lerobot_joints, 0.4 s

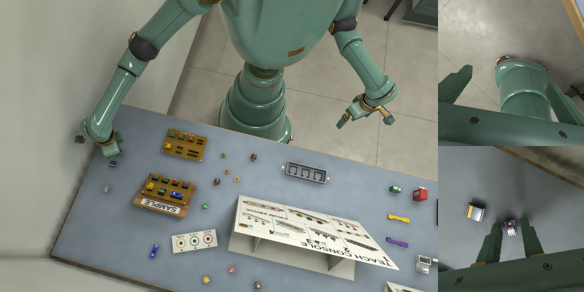R joints -20 36 44 63 70 -91 68, 112 -671 840, 0 1 -100, -100 6 0, 28. L joints 7 -2 -10 96 43 -126 54, 372 176 879, 0 0 -100, 0 -100 0, 110. Torso joints 488. Base. Camera 616 -485 1896, -32 15 -94, 41 91 0
{"right_j1.pos": -20.3, "right_j2.pos": 36.1, "right_j3.pos": 44.3, "right_j4.pos": 63.1, "right_j5.pos": 69.5, "right_j6.pos": -91.1, "right_j7.pos": 67.8, "right_grip.pos": 25, "left_j1.pos": 6.9, "left_j2.pos": -2.1, "left_j3.pos": -9.8, "left_j4.pos": 95.7, "left_j5.pos": 43.3, "left_j6.pos": -126.1, "left_j7.pos": 54.3, "left_grip.pos": 100, "t1.pos": 487.7, "forward.pos": 0.0, "left.pos": 0.0, "turn_left.pos": 0.0}

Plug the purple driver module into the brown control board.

{"right_j1.pos": -20.1, "right_j2.pos": 36.2, "right_j3.pos": 44.2, "right_j4.pos": 62.8, "right_j5.pos": 69.5, "right_j6.pos": -91.0, "right_j7.pos": 67.7, "right_grip.pos": 21, "left_j1.pos": 6.9, "left_j2.pos": -2.1, "left_j3.pos": -9.8, "left_j4.pos": 95.7, "left_j5.pos": 43.3, "left_j6.pos": -126.1, "left_j7.pos": 54.3, "left_grip.pos": 100, "t1.pos": 487.7, "forward.pos": 0.0, "left.pos": 0.0, "turn_left.pos": 0.0}
